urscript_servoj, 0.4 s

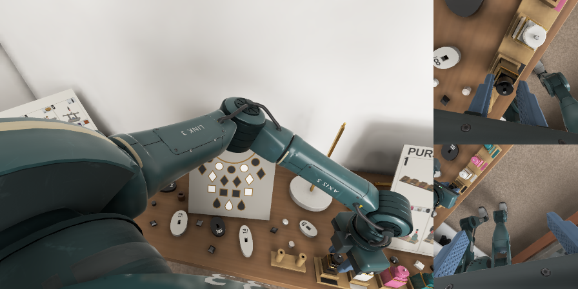R joints -21 137 35 115 -49 77 -137, 373 -242 413, 0 0 -100, 0 -100 0, 110. L joints 77 5 -105 80 -100 73 -147, 427 -36 87, 0 1 -100, -71 -70 0, 32. Torso joints 448. Base. Head 42 42. Camera 91 56 623, 55 50 -67, 67 -74 0
servoj([-0.3624, 2.3838, 0.6056, 2.0146, -0.8467, 1.3442, -2.3858]) # right
rq_move(0) # right
servoj([1.3471, 0.0904, -1.8312, 1.4028, -1.7505, 1.2700, -2.5647]) # left
rq_move(180) # left
set_torso([0.448])
set_base([0.000, 0.000, 0.0000])
set_head([0.7331, 0.7326])

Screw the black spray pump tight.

servoj([1.3001, 0.1023, -1.7672, 1.4046, -1.8076, 1.3192, -1.7138]) # left
set_base([0.000, 0.000, -0.0001])
set_head([0.7318, 0.7326])
